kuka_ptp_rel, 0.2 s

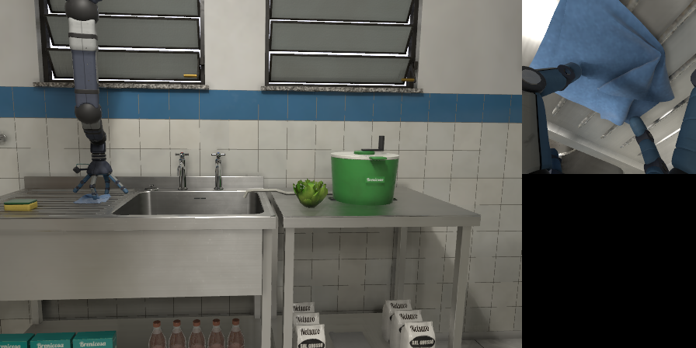R joints -14 -1 76 1 -75 20, 273 65 917, 1 0 -100, 99 -12 1, 86, tips 0 -51 147, 115 0 129, 0 51 147, -115 0 129. Torso joints 681. Base. Camera -1389 -532 1229, 99 -6 -13, -6 -100 1

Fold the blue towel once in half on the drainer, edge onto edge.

PTP_REL {A1 0.02, A2 0.21, A3 -0.62, A4 -0.05, A5 0.41, A6 0.03}
GRIP(86.7)
